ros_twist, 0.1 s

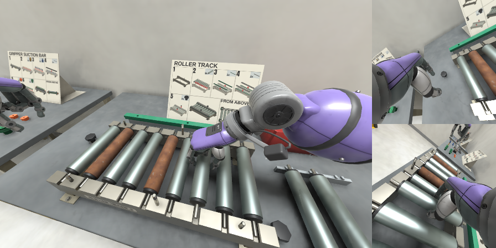R 405 -48 896, 0 0 -100, 22 97 0, 20, tips 16 23 124, 16 70 125, 6 45 63, -10 43 56. L 459 405 1012, 0 0 -100, -100 0 0, 26, tips 15 -18 124, 15 -76 125, 7 -43 74, -10 -40 66. Base. Head 0 39. Camera 203 0 1203, 78 0 -63, 0 -100 0

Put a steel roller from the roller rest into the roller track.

right_twist: {linear: {x: 0.000, y: 0.000, z: -0.007}, angular: {x: 0.00, y: 0.00, z: 0.00}}
right_gripper: {position: 0.005}
right_thumb: {thumb_x: 0.000, thumb_y: 0.000, thumb_z: 0.000}
right_index: {index_x: 0.000, index_y: 0.000, index_z: 0.000}
right_middle: {middle_x: 0.000, middle_y: 0.000, middle_z: 0.000}
right_ring: {ring_x: 0.000, ring_y: 0.000, ring_z: 0.000}
left_twist: {linear: {x: 0.000, y: 0.000, z: 0.000}, angular: {x: 0.00, y: 0.00, z: 0.00}}
left_gripper: {position: 0.026}
left_thumb: {thumb_x: 0.000, thumb_y: 0.000, thumb_z: 0.000}
left_index: {index_x: 0.000, index_y: 0.000, index_z: 0.000}
left_middle: {middle_x: 0.000, middle_y: 0.000, middle_z: 0.000}
left_ring: {ring_x: 0.000, ring_y: 0.000, ring_z: 0.000}
cmd_vel: {linear: {x: 0.000, y: 0.000}, angular: {z: 0.00}}
head: {pan: 0.00, tilt: 0.00}
